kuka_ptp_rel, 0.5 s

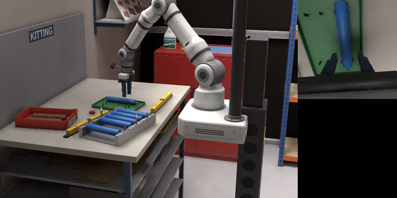R joints 24 38 105 0 37 -16, 544 -212 66, 1 0 -100, -14 -99 0, 48. Torso joints 548. Base. Camera -233 2004 780, 27 -91 -30, -96 -28 0

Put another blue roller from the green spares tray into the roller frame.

PTP_REL {A1 -0.54, A2 2.38, A3 -0.88, A4 0.01, A5 -1.44, A6 0.02}
